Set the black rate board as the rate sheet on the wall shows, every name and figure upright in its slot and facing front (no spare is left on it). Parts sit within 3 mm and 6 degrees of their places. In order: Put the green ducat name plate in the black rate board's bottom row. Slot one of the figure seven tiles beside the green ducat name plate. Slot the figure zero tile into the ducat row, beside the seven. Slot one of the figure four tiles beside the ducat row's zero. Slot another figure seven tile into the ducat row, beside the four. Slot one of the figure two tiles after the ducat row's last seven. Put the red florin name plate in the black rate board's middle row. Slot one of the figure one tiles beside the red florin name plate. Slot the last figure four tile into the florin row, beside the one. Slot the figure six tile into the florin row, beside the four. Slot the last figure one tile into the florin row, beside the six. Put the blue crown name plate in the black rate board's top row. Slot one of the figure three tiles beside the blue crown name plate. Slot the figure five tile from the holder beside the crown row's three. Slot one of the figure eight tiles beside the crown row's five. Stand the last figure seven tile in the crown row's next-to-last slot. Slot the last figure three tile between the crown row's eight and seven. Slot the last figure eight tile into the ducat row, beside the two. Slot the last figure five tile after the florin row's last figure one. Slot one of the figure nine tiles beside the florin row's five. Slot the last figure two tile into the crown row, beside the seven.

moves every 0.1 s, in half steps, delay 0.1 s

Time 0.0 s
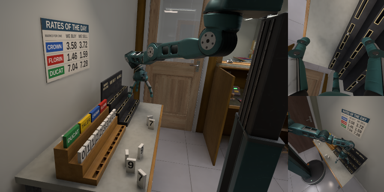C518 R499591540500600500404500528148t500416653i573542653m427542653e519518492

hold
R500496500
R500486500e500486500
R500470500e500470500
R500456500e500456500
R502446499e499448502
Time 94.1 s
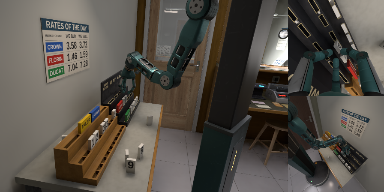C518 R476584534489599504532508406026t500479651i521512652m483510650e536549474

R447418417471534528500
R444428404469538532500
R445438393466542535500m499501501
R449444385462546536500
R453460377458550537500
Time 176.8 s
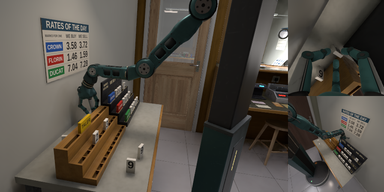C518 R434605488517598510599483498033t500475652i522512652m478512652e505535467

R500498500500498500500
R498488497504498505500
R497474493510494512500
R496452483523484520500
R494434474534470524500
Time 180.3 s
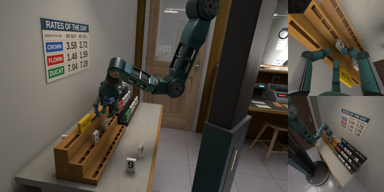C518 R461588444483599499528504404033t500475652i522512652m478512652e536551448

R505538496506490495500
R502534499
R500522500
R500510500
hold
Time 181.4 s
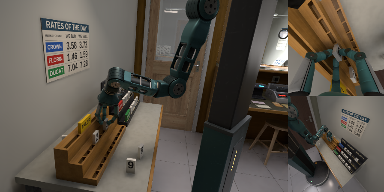C518 R461596444486599502535507407018t500484653i516509653m485509653e537551448

Rt500506496i490494494m509495494
R500498500t500508497i488493495m511494495
R500490500i489494495
R499480498
R499470498
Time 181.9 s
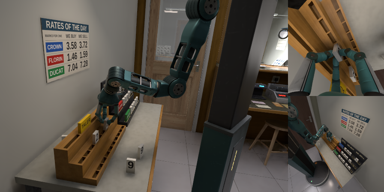C518 R462595444486599502535507407013t500487650i515509652m489506650e537551448

R500462500
R499448511
R494432528
R482420558497502502500
R468418585495506507500
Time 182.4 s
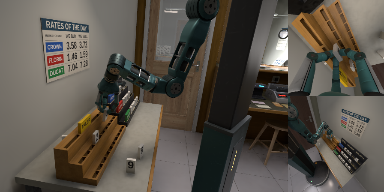C518 R461581447486599502535507407012t500487650i516509652m490506650e534550448

R450426601495506509500
R438434606497506512500
R433444608498506514500
R434450609500506516500
R436450612498504514500
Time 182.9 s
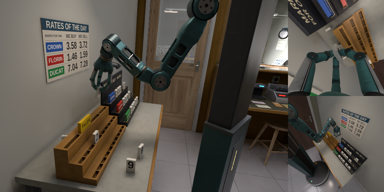C518 R446564474476597499529506405012t500487650i516509652m490506650e521546455

R438448614499504511500
R444450619497502512500
R451454621496498514500
R461458621493494516500
R471462618493494516500
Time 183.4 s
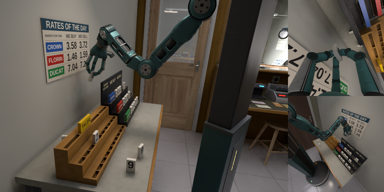C518 R431551504466594495528506404012t500487650i516509652m490506650e508536471

R500472612495494507500
R531480606495494494500
R564490600495496481500
R589498595495498471500
R606504587495496465500
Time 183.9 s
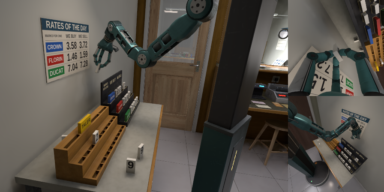C518 R438546532470595488533498406011t500488650i516509652m490506650e506527489

R609506579494496464500
R603518568496496470500
R592536560501496476500
R571562556510496490500
R545582553518498501500
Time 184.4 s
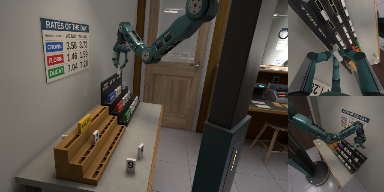C518 R465551552496599486534488407011t500488650i516509652m490506650e512524502

R522602544523498510500
R505606535523498512500
R498588520516500510500m505497497
R496558508508500507500
R497530502
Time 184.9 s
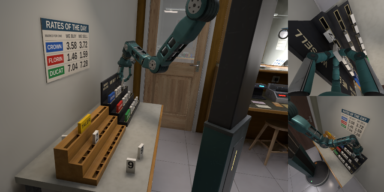C518 R469575561490599501536504407011t500488650i516509652m490506650e522534496

hold
hold
R499498498503500500500
hold
R499500498500500500500
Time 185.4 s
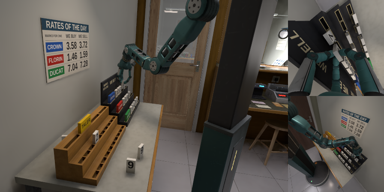C518 R468577561489599502536506407011t500488650i516509652m490506650e523536495

R500500500
hold
R503504500502502499500
R503510498504504499500
R503514498503504500500
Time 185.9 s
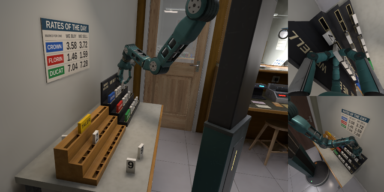C518 R469578561489599503535506407011t500488650i516509652m490506650e523536495

R503514498
R502514499
R499518498
R497520500501500504500
R498518501502500509500
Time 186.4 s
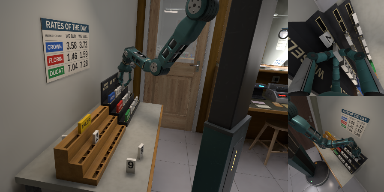C518 R469582561489599504534507406011t500488650i516509652m490506650e524537493

R498512501502500509500
hold
hold
hold
R502512499
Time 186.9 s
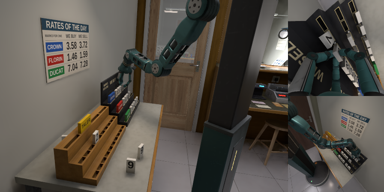C518 R468583561484599505533510406011t500488650i516509652m490506650e525538492

R502514499
R503512498
hold
R504510499
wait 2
Rt500499500i493496497m501499499
R504508499t500493501i501500499m494503501
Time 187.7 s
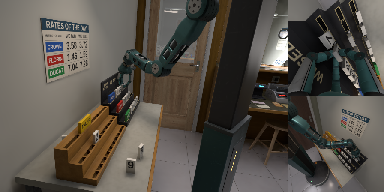C518 R468584561484599505533511406011t500488650i515509652m490506650e526539492

R504506499t500488502i506503500m489506502
R503500498t500489502i506504501m488507503
R502480499t500491502m490506502
R499460496t500497501m495503501
R502454480501498502500t500500501m499500500
